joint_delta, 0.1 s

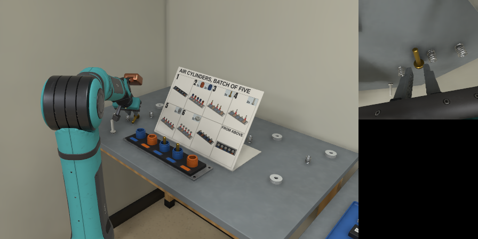R joints -68 -6 118 -17 27 23, 339 597 55, 37 56 -74, -83 55 0, 22. Base. Camera 12 -708 664, 35 83 -43, 92 -39 1

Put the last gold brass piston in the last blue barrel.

R509503509551464427500
